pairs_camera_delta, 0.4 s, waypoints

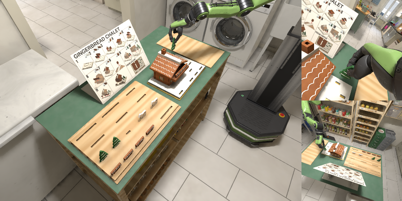R 138 -360 1129, -10 68 72, -84 -44 30, 4, tips 15 36 125, 23 56 125, 7 54 125, -10 43 56. Base. Camera 836, -1 -62 -78

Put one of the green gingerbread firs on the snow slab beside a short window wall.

position x=+0 y=+30 z=+37 rotation rx=+0.1 ry=+0.0 rz=+0.1 grip=-4 thumb thumb_x=+1 thumb_y=+10 thumb_z=-3 index index_x=-1 index_y=-4 index_z=-2 middle middle_x=-1 middle_y=-6 middle_z=-3 ring ring_x=+0 ring_y=+0 ring_z=+0 | base forward=+0 left=+0 turn_left=+0.0
